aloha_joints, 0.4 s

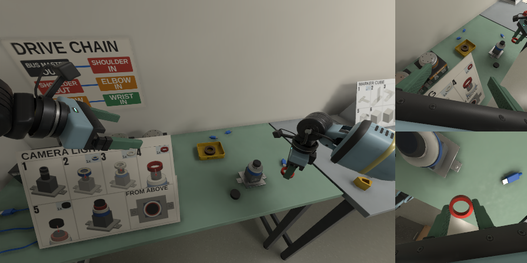R joints 89 57 -71 96 -100 93 -17, 499 -361 95, -1 -1 -100, 80 -60 0, 43. L joints 89 57 -42 133 77 -76 -161, 456 167 336, 59 -51 -63, -73 -67 -14, 110. Torso joints 465. Base. Camera 163 -3 547, 80 -3 -60, -4 -100 0
[1.549, 0.990, -0.729, 2.313, 1.343, -1.323, -2.803, 1.00, 1.550, 1.004, -1.238, 1.673, -1.753, 1.630, -0.293, 0.39, 0.465, 0.000, 0.000, 0.000]

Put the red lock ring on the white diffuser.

[1.549, 0.990, -0.729, 2.313, 1.344, -1.323, -2.803, 1.00, 1.624, 0.946, -1.225, 1.678, -1.723, 1.709, -0.526, 0.29, 0.465, 0.000, 0.000, 0.000]
